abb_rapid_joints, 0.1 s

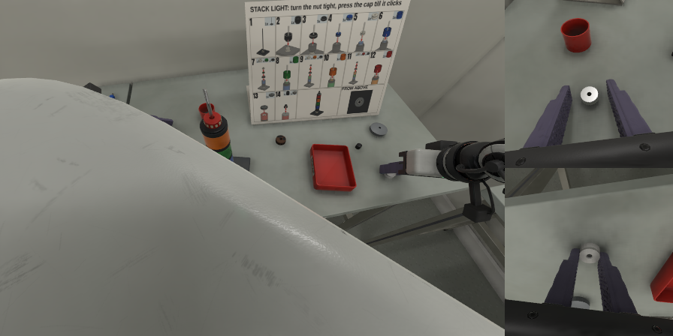R joints 49 34 -53 103 -131 83 23, 545 -121 18, 38 22 -90, -49 87 0, 27. L joints 85 128 -121 118 143 -26 -86, 305 463 21, 72 -32 -62, -40 -92 0, 50. Torso joints 315. Base. Head 35 60. Camera 124 38 467, 41 29 -87, 57 -82 0
T_ROB_R: MoveAbsJ [49.5,33.6,-52.9,102.6,-130.9,82.9,23.3], vmax, fine, tool0;
T_ROB_R: g_MoveTo 27.0;
T_ROB_L: MoveAbsJ [85.4,128.3,-121.3,117.7,142.6,-26.0,-85.6], vmax, fine, tool0;
T_ROB_L: g_MoveTo 50.0;
Set_torso [314.9];
Set_base [0.0,0.0,0.0];
Set_head [35.1,60.1];

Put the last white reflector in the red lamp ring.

T_ROB_R: MoveAbsJ [49.2,33.6,-53.1,102.4,-131.1,82.4,23.3], vmax, fine, tool0;
T_ROB_R: g_MoveTo 23.3;
T_ROB_L: MoveAbsJ [86.1,128.1,-122.3,117.3,142.7,-25.8,-86.1], vmax, fine, tool0;
Set_torso [321.0];
